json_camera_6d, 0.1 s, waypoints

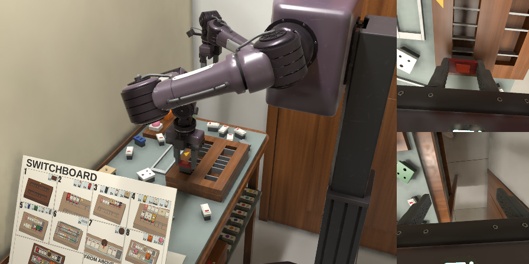R 46 -248 1803, 1 85 53, 40 -49 77, 110. L -39 97 1404, 1 85 53, 92 20 -34, 44. Base. Camera 935, -1 -85 -53
{"right": {"position": [0.046, -0.248, 1.803], "rotation": [-0.915, -0.206, 0.348, 0.404, -0.490, 0.772], "gripper": 0.110}, "left": {"position": [-0.039, 0.097, 1.404], "rotation": [0.398, -0.491, 0.775, 0.917, 0.204, -0.342], "gripper": 0.044}, "base": [0.000, 0.000, 0.000]}

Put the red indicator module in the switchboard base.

{"right": {"position": [0.047, -0.247, 1.803], "rotation": [-0.915, -0.207, 0.348, 0.404, -0.491, 0.772], "gripper": 0.110}, "left": {"position": [-0.039, 0.100, 1.409], "rotation": [0.406, -0.492, 0.770, 0.914, 0.214, -0.345], "gripper": 0.034}, "base": [0.000, 0.000, 0.000]}
